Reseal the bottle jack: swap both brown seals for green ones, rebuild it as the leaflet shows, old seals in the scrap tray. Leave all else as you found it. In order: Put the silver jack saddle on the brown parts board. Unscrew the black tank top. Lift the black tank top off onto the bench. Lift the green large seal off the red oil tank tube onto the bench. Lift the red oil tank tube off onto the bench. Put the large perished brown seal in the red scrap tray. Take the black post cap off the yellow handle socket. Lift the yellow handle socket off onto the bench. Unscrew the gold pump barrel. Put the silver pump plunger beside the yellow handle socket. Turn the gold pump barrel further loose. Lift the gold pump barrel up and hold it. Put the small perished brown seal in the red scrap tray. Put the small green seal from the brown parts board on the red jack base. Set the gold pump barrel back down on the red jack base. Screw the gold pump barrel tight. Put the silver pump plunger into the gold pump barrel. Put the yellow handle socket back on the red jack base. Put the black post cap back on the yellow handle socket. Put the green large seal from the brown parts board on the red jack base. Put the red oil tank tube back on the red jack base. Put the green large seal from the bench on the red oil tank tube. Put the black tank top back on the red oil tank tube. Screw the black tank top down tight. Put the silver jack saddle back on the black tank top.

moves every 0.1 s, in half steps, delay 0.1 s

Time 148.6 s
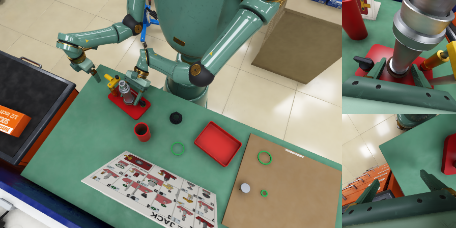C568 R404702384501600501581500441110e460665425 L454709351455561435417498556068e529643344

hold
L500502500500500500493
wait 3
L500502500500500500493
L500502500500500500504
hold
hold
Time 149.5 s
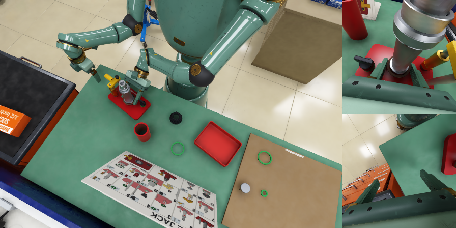C568 R404702384501600501581500441110e460665425 L454709351455561435417498556059e529643344

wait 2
L501500498
L501496498
L501490498
L500486500
L500486500e496490494
L500486500
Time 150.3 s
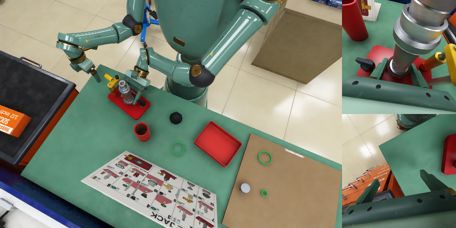C568 R404702384501600501581500441110e460665425 L454707351455562435417498556059e529642344

L499486502
L501486503
L500488500
L500490500
hold
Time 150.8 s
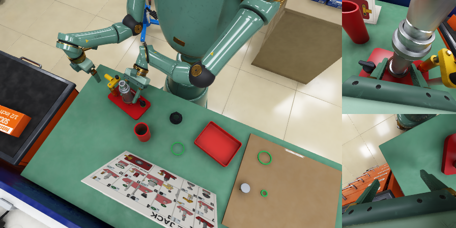C568 R404702384501600501581500441110e460665425 L454704351455562435417498556059e529641342

hold
hold
L500490500
L500480500
L500470500
L502464501
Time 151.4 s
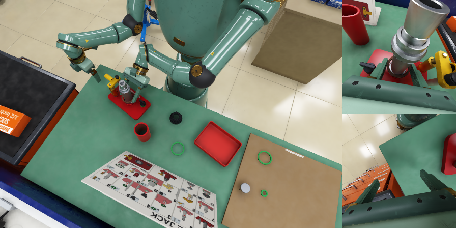C568 R404702384501600501581500441110e460665425 L454702351455562435417498556059e529640341

L502462501
L502462501
L500460500
L501460498
L501468498
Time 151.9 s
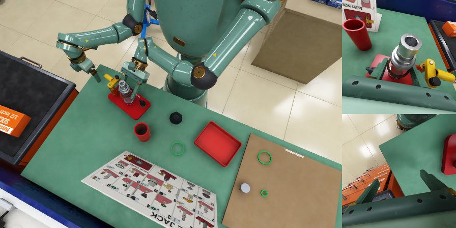C568 R404702384501600501581500441110e460665425 L454692351455562435417498556059e530637339

L502478501
L500488500
hold
L500498500
hold
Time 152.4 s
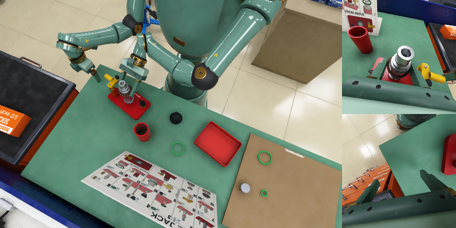C568 R404702384501600501581500441110e460665425 L454687351455562435417498556059e530636337

hold
L499498502
L499494502
L499490502e494490498
L502486501
L502484501
L502484501
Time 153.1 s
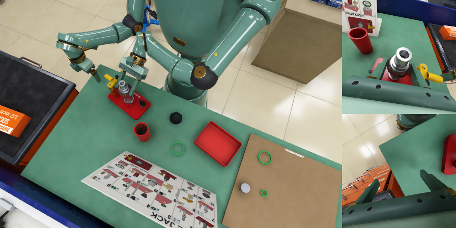C568 R404702384501600501581500441110e460665425 L454685351455561435417498556059e529635337

L500484500
L500484500
L500484500
L500486500
L500490500
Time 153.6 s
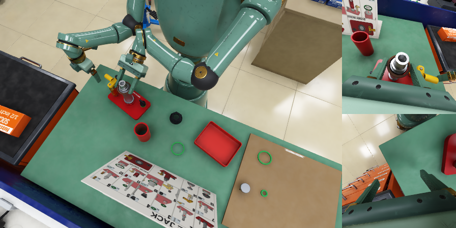C568 R404702384501600501581500441110e460665425 L454681351455562435417498556059e529634336

L500492500
L500494500
hold
hold
hold
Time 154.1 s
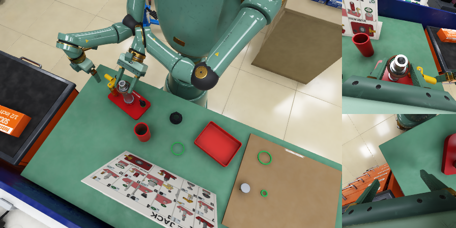C568 R404702384501600501581500441110e460665425 L454679351455562435417498556059e529633336

L502488501
L502476501
L503460499
L503452499
L501446498
L506450496
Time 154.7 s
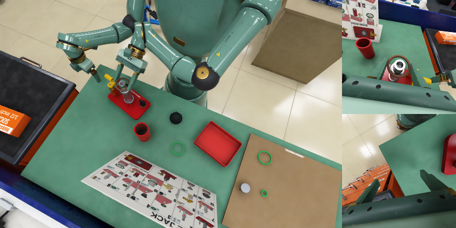C568 R404702384501600501581500441110e460665425 L454672351455562435417498556059e529631335

L528466484
L555484471
L571494465
L573496465
L573498465e564494462
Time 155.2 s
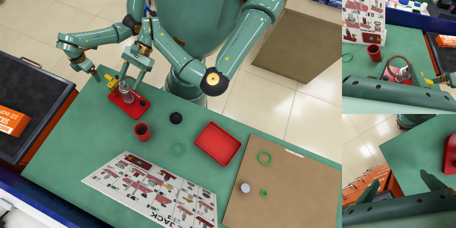C568 R404702384501600501581500441110e460665425 L464664346455561436417498556059e537630328

L573502465
L572510463501498498500
L571518460
L570522458502498496500
L568522457
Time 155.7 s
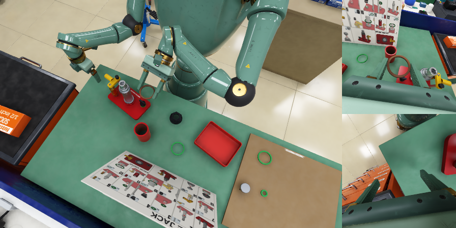C568 R404702384501600501581500441110e460665425 L482666336455562435417498556059e556629319

L568522457503498499500
L570522458503498499500
L569522459
L569522459501498498500
L570522462503496499500
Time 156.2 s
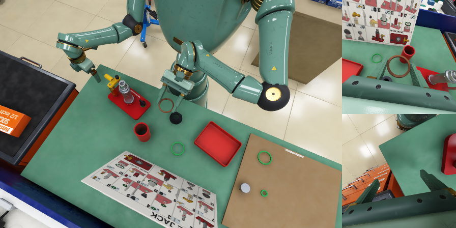C568 R404702384501600501581500441110e460665425 L500672325457564436416499555059e578625314

L572520463
L569520464501498498500e581470508
L567522463501498498500
L567520463503498499500
L570520462
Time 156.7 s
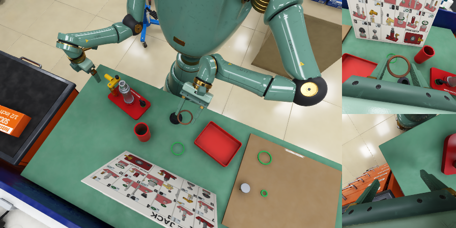C568 R404702384501600501581500441110e460665425 L518677315459565436415499553059e600618316

L571520460503498499500
L573522461
L571520460501498498500
L570524462
L562538465
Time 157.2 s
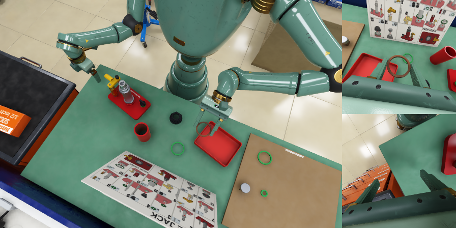C568 R404702384501600501581500441110e460665425 L536683305461567437414499552059e619611323

L554550469
L550558469
L550560469
L550558469
L547556472
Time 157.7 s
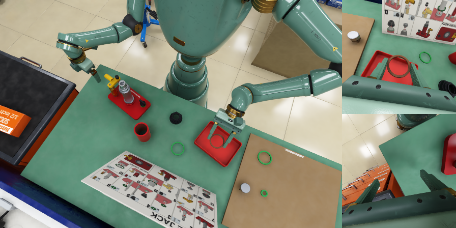C568 R404702384501600501581500441110e460665425 L551696296461567436414499551059e626611328

L531552483
L513546495
L502536501
L499526502e483512489
L499512502
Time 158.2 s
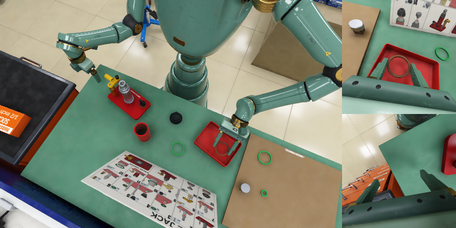C568 R404702384501600501581500441110e460665425 L557709292461567436414499551059e624615328

hold
L499500502503500499500
hold
L500500500500500500500
hold
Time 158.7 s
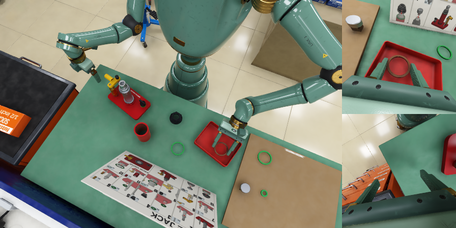C568 R404702384501600501581500441110e460665425 L557711292461567437414499551059e622615326

hold
L502500501
L502502501
L502504501
hold
hold
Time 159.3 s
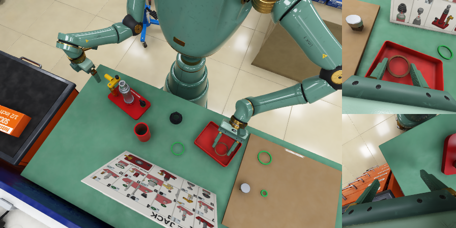C568 R404702384501600501581500441110e460665425 L558711292461567437414499551059e622616326

L500500500
hold
hold
L500500500500500500514
L500500500500500500508
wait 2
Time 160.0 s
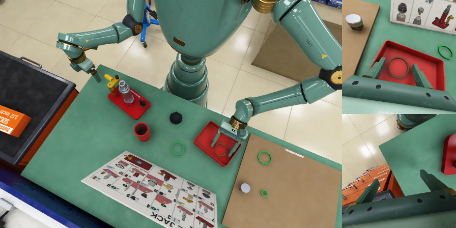C568 R404702384501600501581500441110e460665425 L557712292461567437414498551067e622616326

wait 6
L500490500
L500476500
L500460500
L500452500
L500444500
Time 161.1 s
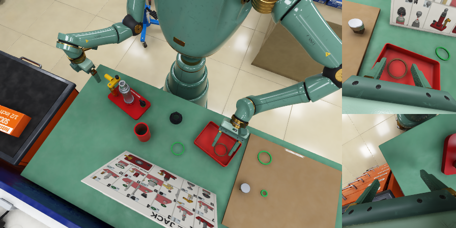C568 R404702384501600501581500441110e460666425 L558707292461567437414499551067e624613327

L499442502
L499452502
L497466501
L500482500
hold
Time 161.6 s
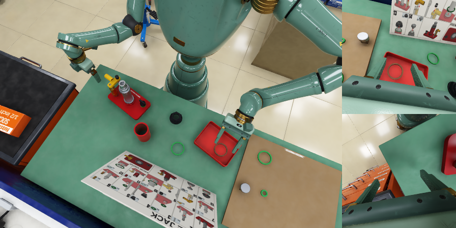C568 R404702384501600501581500441110e460665425 L557695292461567437414499551067e630607331

hold
hold
R500494500 L500496500
R500482500e500482500 L501484498e503490503
R499466502e502464501 L501468498e505476509
R499452502e502452501 L502452501e507464509
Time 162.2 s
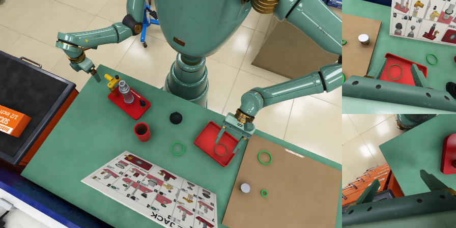C568 R405701383501600501581500441110e460665425 L557693292461567437414499551067e631606332

R501444503e497452501 L499444502e509460510
R500448500e500454500 L500448500e507460509
R500456500e500456500 L500456500e504464506
R500460500e502456501 L500460500e502466505
R500460500e502456501 L499460502e502464505
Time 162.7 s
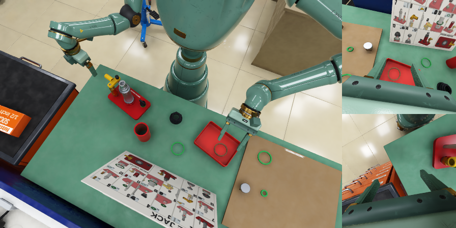C568 R404688384501600501581500441110e459652425 L557680292461567437414499551067e633596334

R500460500e502456501 L499460502e502466505
R502468501e504458500 L500468500e500470504
Re506470500 L502484501e498484504
hold
R500500500
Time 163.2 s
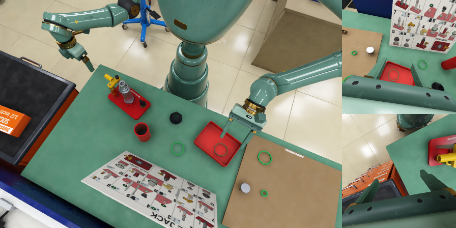C568 R404679384501600501581500441110e460641425 L557672292461567437414499551067e633589336

hold
hold
hold
Re483504519
Re464508539
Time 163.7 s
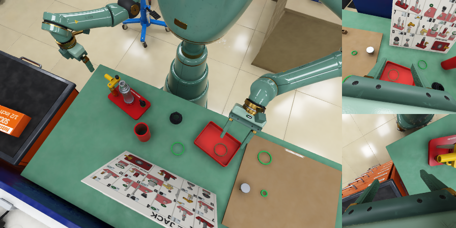C568 R405680383501600501581500441110e460641425 L558672292461567437414499551067e633589336

Re453506550
Re451502549
Re450498546
R502498501498502499460e455494540
R514494497498506499460
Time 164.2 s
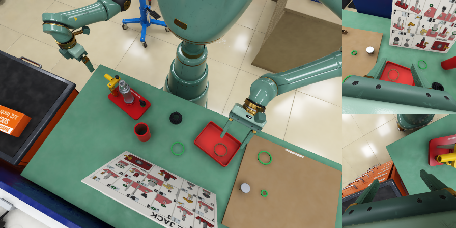C568 R404680383501600501581500441110e449642436 L557672292461567437414499551067e633589336

R527490492498512499460
R547484487500520500460e510506502
R557478483500524500460
R560478482500528500500
R560480482501528498500
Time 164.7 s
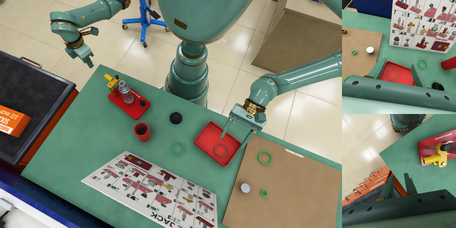C568 R415676380500600500571500429028e449643439 L558672292461567437414499551067e633589336

R559486479501526498500
R556492476500524500500e521504487
R555496473500524500500
R555496471498524499500
R557496472499524497500e530504480
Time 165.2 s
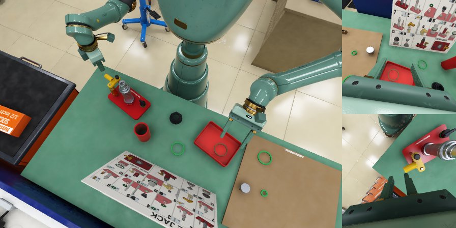C568 R430673374501600501552500415028e455644436 L557672292461567437414499551067e633589336

R558498475501524498500
R557498474500524500500
R551500476500522500500e531500483
R532508485500514500500
R510518496
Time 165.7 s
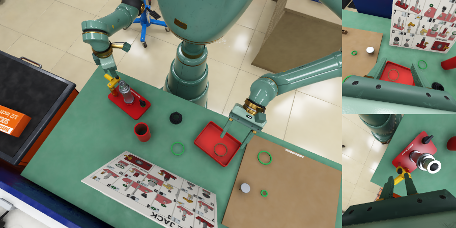C568 R444673367501600500533500406028e463645431 L558672292461567437414499551067e633589336

R502516501
R499506502
hold
hold
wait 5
R500504500e516502494
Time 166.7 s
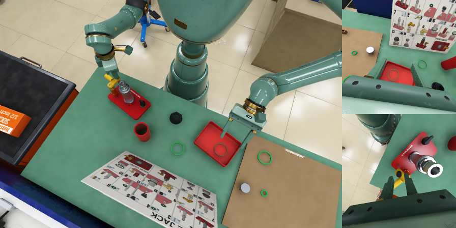C568 R444676367501600500532500405028e468646430 L557672292461567437414499551067e633589336

R500510500
R500518500
R500522500
R499524502e509502504
R499522502
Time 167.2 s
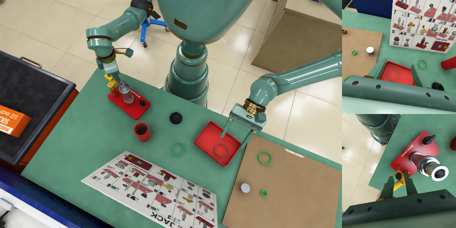C568 R444680366502600500532500405028e472646429 L558672292461567437414499551067e633589336

R499518502
R500514500e504502502
hold
hold
hold
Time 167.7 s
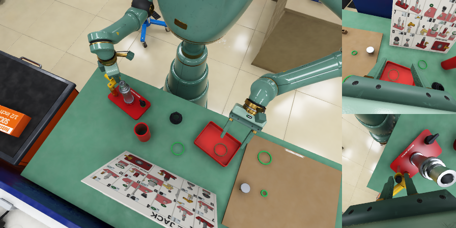C568 R444683366501600500533500405028e473646430 L558672292461567437414499551067e633589336

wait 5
R499502502500500500493
hold
R499502502500500500493
hold
R500502500500500500494
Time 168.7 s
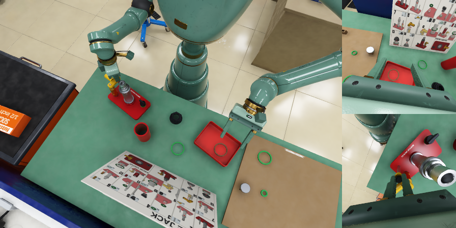C568 R444683367501600500533499405015e473647430 L558672292461567437414499551067e633589336

hold
R500502500500500500494
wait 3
R497500501
R499498502
R499494502
hold
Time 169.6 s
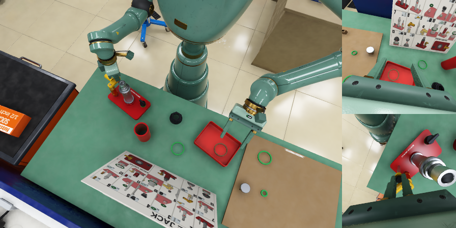C568 R444683367501600500533499405015e473647430 L558672292461567437414499551067e633589336

R499492502
hold
hold
hold
R500496500
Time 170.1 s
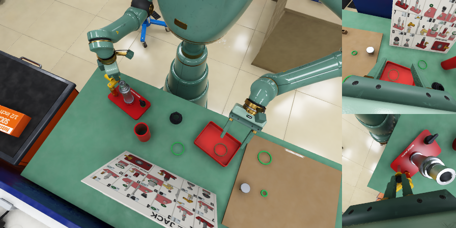C568 R444682367501600500532499405015e473647430 L558672292461567437414499551067e633589336

R500490500
R500486500
R500484500e498496495
R502482501
R503482499e503496493
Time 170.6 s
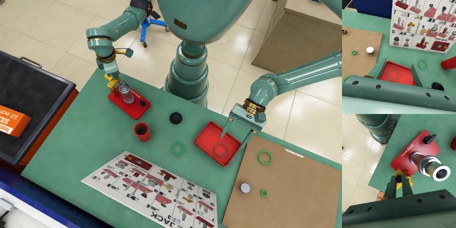C568 R444679367501600500533499405015e472646430 L557672292461567437414499551067e633589336

R500484500
R500488500e506498492
hold
hold
hold
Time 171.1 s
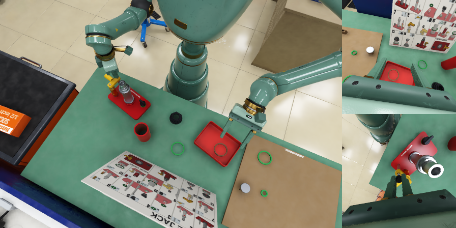C568 R444676366501600500533499405015e473646428 L557672292461567437414499551067e633589336

R492500510500496500500
R482502518500492500500
R471504529500486500500e489506517
R464506535500482500500e493506517
R462508538502480501500
R460508539502480501500
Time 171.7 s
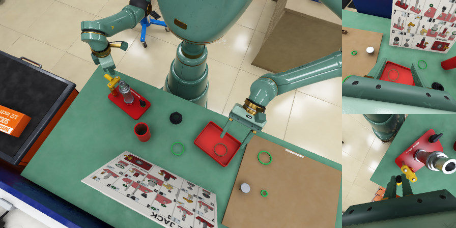C568 R439677372502600500541499409015e471647432 L557672292461567437414499551067e633589336

R459508541500480500500
R460512539500478500500
R470526531500478500500
R480538522500478500500
R482544516500476500500
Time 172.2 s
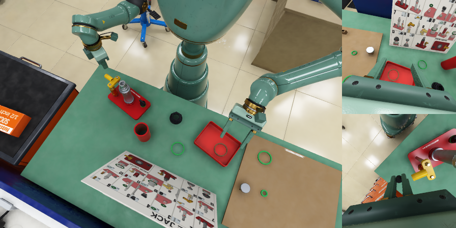C568 R429681382502600500558499418015e467649438 L557672292461567437414499551067e633589336

R483546515499476502500e509504510
R482548516499476502500
R482548516499476502500
R484546517500476500500
R485546515500478500500
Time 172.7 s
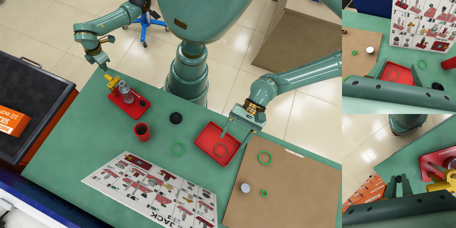C568 R424693386501600501574499433015e469650440 L557672292461567437414499551067e633589336

R489552511e505502504
R496556505499496502500
R499548502
R502534501
R500516500
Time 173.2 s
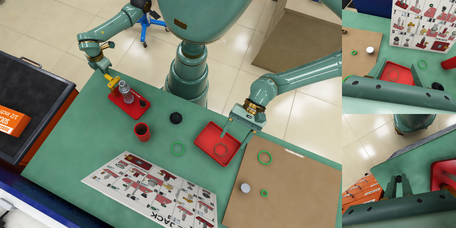C568 R422707388501600501581500441015e471650440 L557672292461567437414499551067e633589336

R500506500
R500500500
hold
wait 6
R499502502
R497504501
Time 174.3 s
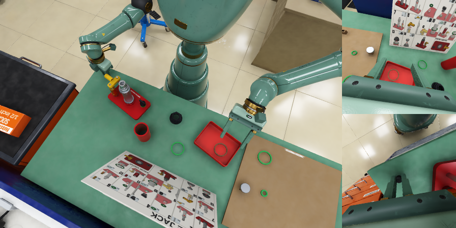C568 R422709388501600501581500441015e472650439 L557672292461567437414499551067e633589336

R498506499
R498506499
R500506500
R500504500
R500504500
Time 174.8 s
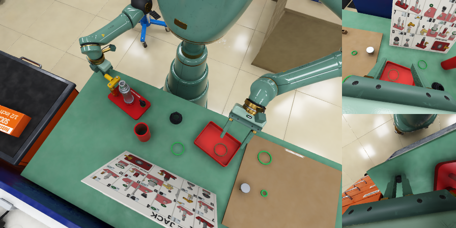C568 R421711388501600501581500441015e471649439 L557672292461567437414499551067e633589336

hold
hold
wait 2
R500502500
hold
hold
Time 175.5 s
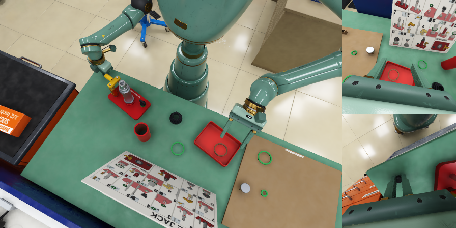C568 R421712388501600501581500441015e471649439 L557672292461567437414499551067e633589336

hold
R502502501500500500519
hold
R502502501
hold
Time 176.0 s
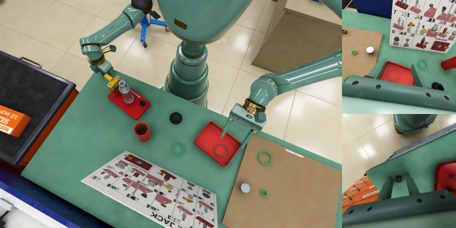C568 R421712388501600501581500441034e471649438 L558672292461567437414499551067e633589336

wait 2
R500492500
R500480500
R500466500e492502510
R500460500
R497464501
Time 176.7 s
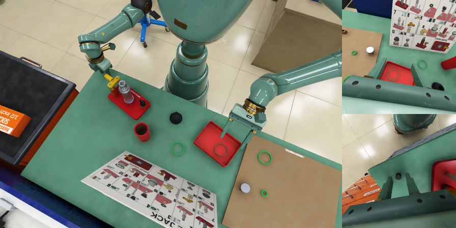C568 R422707388501600501581500441034e471650439 L557672292461567437414499551067e633589336

R500472500
R500484500
hold
hold
R501494498500492500500
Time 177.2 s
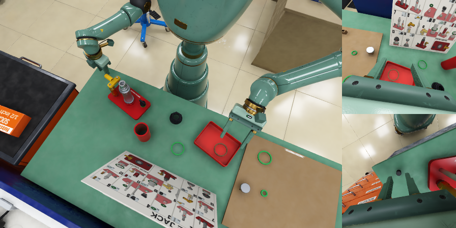C568 R421702388501600501581500441034e470650441 L558672292461567437414499551067e633589336

R502484496500484500500
R503476493500474500500
R502470490500466500500e471498512
R505468489501464498500
R506466490501464498500
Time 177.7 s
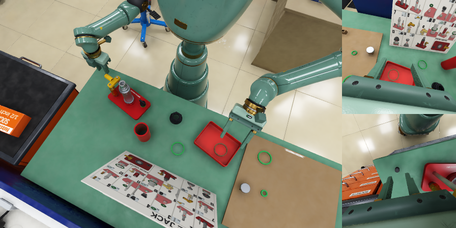C568 R422697386500600501591500459034e467650442 L558672292461567437414499551067e633589336

R506466490500464500500
R506464490500462500500
R508464490500462500500
R506466492500464500500e459490511
R506468490501464498500
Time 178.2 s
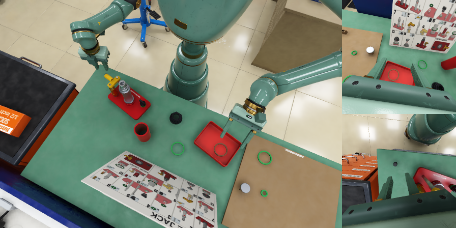C568 R423688384500600501600500492034e459648444 L557672292461567437414499551067e633589336

R505468489501464498500
R505468489499464497500
R505468489498464499500
R509476484500464500500
R516484478500464500500
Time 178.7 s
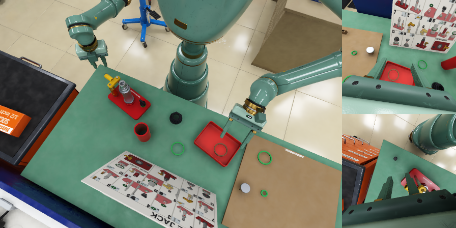C568 R424679381500600501597500524034e449645446 L557672292461567437414499551067e633589336

R519490475500464500500
R520490474500466500500
R518490473500466500500e484486482
R518488473500464500500
R517490475501464498500
